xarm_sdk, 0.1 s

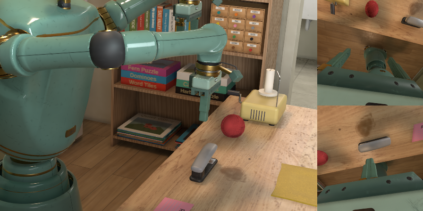R 600 -27 149, -1 -1 -100, 0 -100 1, 0. L 457 202 290, 0 0 -100, 0 -100 0, 110. Camera 996 -1306 658, -36 87 -34, 92 40 4
right.set_servo_cartesian([600.2, -26.6, 148.8, 179.4, 0.7, -0.1])
right.set_gripper_position(0)
left.set_servo_cartesian([457.5, 201.6, 290.0, -180.0, 0.0, 0.0])
left.set_gripper_position(850)

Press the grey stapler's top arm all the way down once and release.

right.set_servo_cartesian([614.1, -14.1, 110.0, 179.7, 0.1, -0.1])
right.set_gripper_position(1)
left.set_servo_cartesian([457.3, 201.4, 290.1, -180.0, 0.0, 0.0])
